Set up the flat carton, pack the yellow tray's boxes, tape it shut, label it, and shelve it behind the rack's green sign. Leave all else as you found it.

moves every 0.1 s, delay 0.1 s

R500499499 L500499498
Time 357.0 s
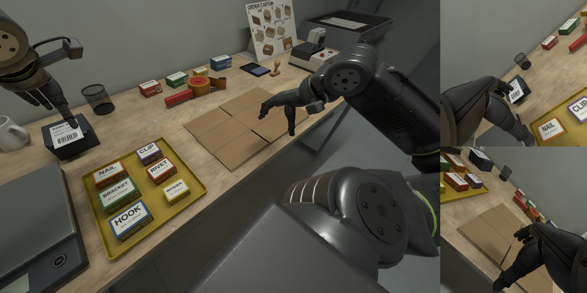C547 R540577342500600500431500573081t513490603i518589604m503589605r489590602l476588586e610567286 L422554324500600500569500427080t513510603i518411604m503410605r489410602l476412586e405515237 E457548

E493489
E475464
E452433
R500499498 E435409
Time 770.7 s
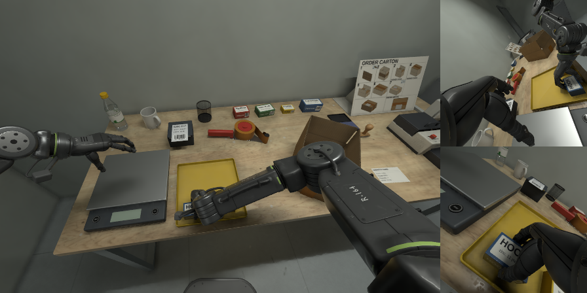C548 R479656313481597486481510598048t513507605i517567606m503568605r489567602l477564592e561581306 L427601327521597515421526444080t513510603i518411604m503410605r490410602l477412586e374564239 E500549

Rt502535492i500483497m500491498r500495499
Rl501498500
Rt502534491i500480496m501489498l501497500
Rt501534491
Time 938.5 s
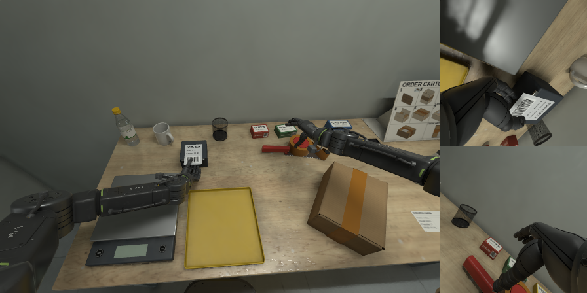C548 R576626378473588539475454585081t513489603i517588605m503590605r490590602l476588586e617566278 L472649358519500598500400500034t512484604i518437605m503437605r489436603l477434592e407594283 E500549

hold
R499499498
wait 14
L500500500t500499500i500501500m500502500r500502500
L499500501t500496500i500505500m500505500r500506500l500504500
hold
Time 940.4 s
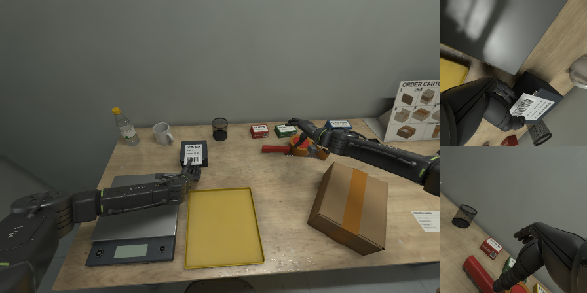C548 R576626378473588539475454585081t513489603i517588605m503590605r490590602l476588586e617566278 L472650358519500598500400500032t512483604i517438605m503438605r489438603l477435592e407594283 E500549

Lt500496500i500505500m500505500r500506500
Lt500497500i500505500m500505500r500506500l500504500
Lt500497500i500505500m500505500r500506500l500504500
Lt500497500i500505500m500505500r500506500l500504500
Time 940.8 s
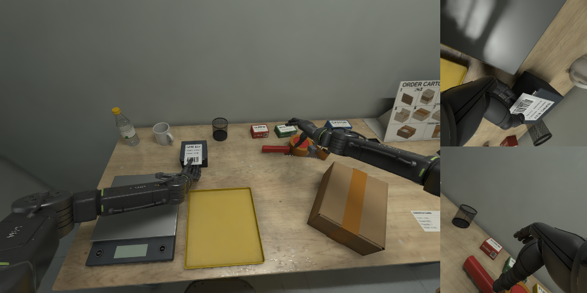C548 R576626378473588539475454585081t513489603i517588605m503590605r490590602l476588586e617566278 L472650359519500598500400500021t512479604i517445605m503445605r489446603l477440592e407594283 E500549

Lt500497500i500505500m500505500r500506499l500505500
Lt500497500i500505500m500505500r500506499l500505500
Lt500497500i500505500m500505500r500506500l500506500
Lt500496500i500505500m500505500r500505500l500506500
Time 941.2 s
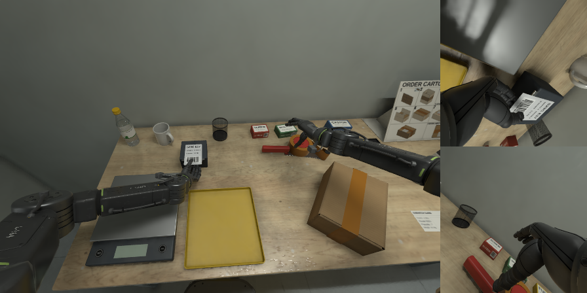C548 R576626378473588539475454585081t513489603i517588605m503590605r490590602l476588586e617566278 L472650359519500598500400500012t513476604i517451605m503451605r489453602l477446592e407594283 E500549

Li500505500m500505500r500505500l500506500
Lt500496500i500506500m500505500l500506500
Lt500496501m500505500l500506500
Lt500496501
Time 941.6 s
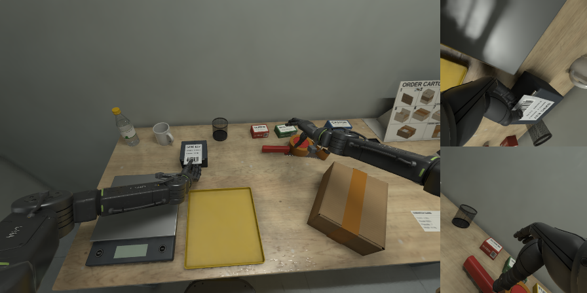C548 R576626378473588539475454585081t513489603i517588605m503590605r490590602l476588586e617566278 L472650359519500598500400500002t513471604i518456606m503456606r489457602l476453592e407594283 E500549

Lt500495500
Lt500493500
Lt501490497i500506498m500503499r500504500l501505500
Lt502479490i499513494m501507496
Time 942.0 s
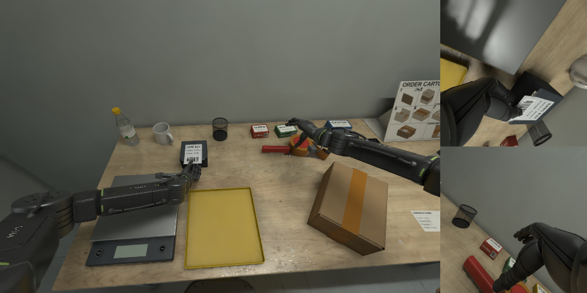C548 R576626378473588539475454585081t513489603i517588605m503590605r490590602l476588586e617566278 L472650358519500598500400500000t513468606i518457606m503458606r489458602l476456592e407594283 E500549

Lt504470482i498519490m501510494
Lt504470483i498519490m501510494
hold
hold
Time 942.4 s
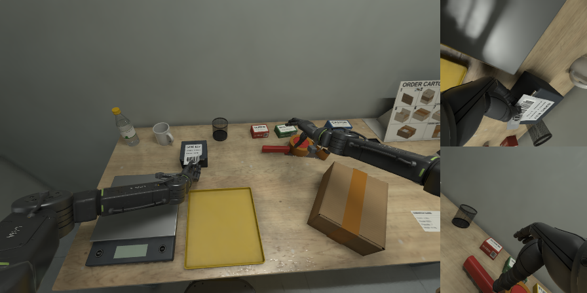C548 R576626378473588539475454585081t513489603i517588605m503590605r490590602l476588586e617566277 L472650359519500598500400500000t513466604i517459605m503458605r489461602l477460592e407594283 E500549

L500498498
L500498497m501510494
L500497496
L500497495
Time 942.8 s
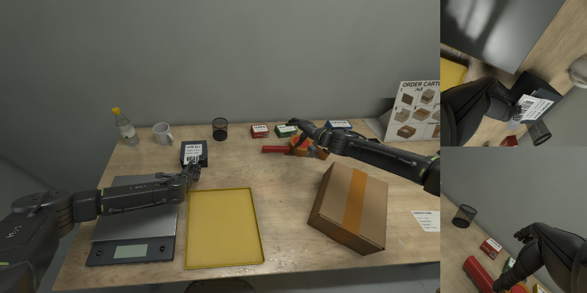C548 R576626378473588539475454585081t513489603i517588605m503590605r490590602l476588586e617566277 L472649358519500598500400500000t513466604i518459605m504459605r489461602l477460592e407594283 E500549

L500496494
L499496495
L498496496
L498496496
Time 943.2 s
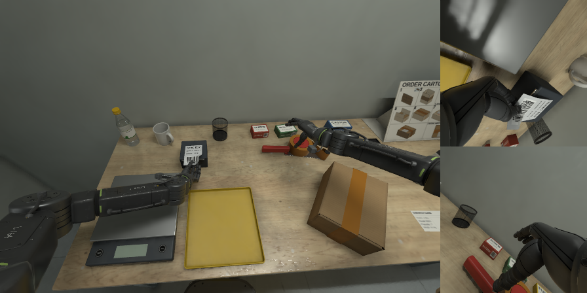C548 R576626378473588539475454585081t513489603i517588605m503590605r490590602l476588586e617566278 L472648357519500598500400500000t513466604i518459605m504458605r489461602l477460592e406594283 E500549

L499496496
L499496496
L500496496
L500497496
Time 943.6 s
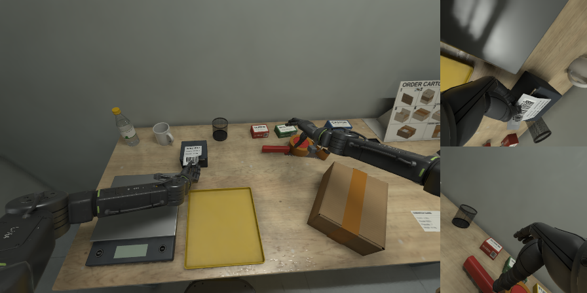C548 R576626378473588539475454585081t513489603i517588605m503590605r490590602l476588586e617566278 L472647356519500598500400500000t513466604i518459605m504458605r489461602l477460592e406593282 E500549

hold
L500499498
hold
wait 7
Lt505472485m500511494
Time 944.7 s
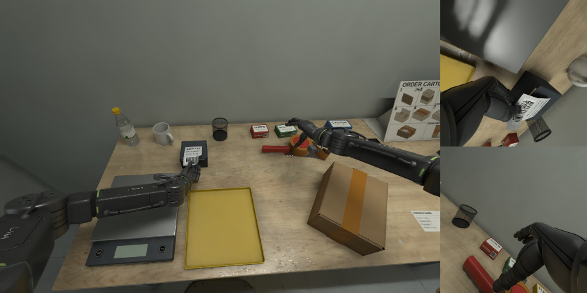C548 R576626378473588539475454585081t513489603i517588605m503590605r490590602l476588586e617566278 L472647356519500598500400500000t513466604i518459605m504458605r489461602l477460592e405593282 E500549

hold
hold
hold
hold
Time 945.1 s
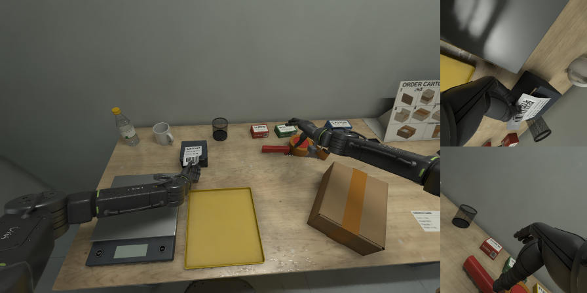C548 R576626378473588539475454585081t513489603i517588605m503590605r490590602l476588586e617566278 L472647356519500598500400500000t513466604i518459605m504459605r489461602l477460592e405593282 E500549

hold
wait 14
Lt504472485m501511493
hold
hold
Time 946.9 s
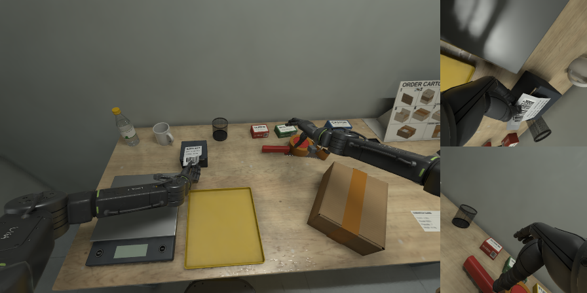C548 R576626378473588539475454585081t513489603i517588605m503590605r490590602l476588586e617566278 L472647356519500598500400500000t513466604i518459605m502459605r489461602l477460592e405593282 E500549

hold
Lm502509494
hold
hold
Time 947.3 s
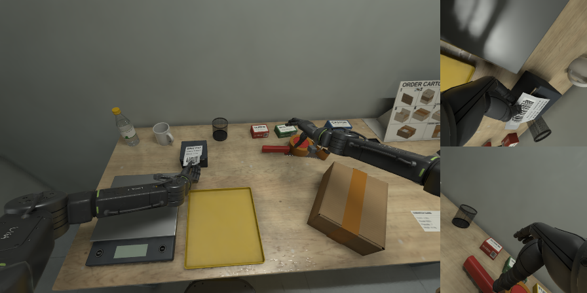C548 R576626378473588539475454585081t513489603i517588605m503590605r490590602l476588586e617566278 L472647356519500598500400500000t513466604i518459605m505459605r489461602l477460592e405593282 E500549

Lm499511493
hold
hold
hold
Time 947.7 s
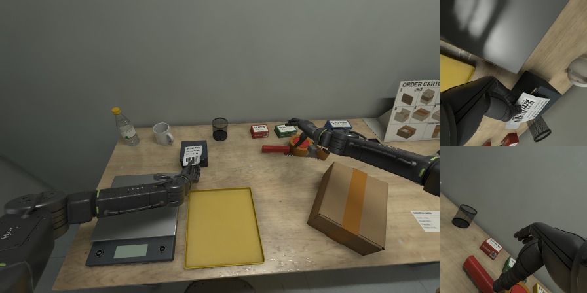C548 R576626378473588539475454585081t513489603i517588605m503590605r490590602l476588586e617566278 L472647356519500598500400500000t514466604i518459605m505459605r489461602l477460592e405593282 E500549

hold
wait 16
Lt500498500i500501500m500497502r501494500l499495501
Lt500499500i500501500m500495503
Lt499500501i500501500m500495504r501494500l499495501
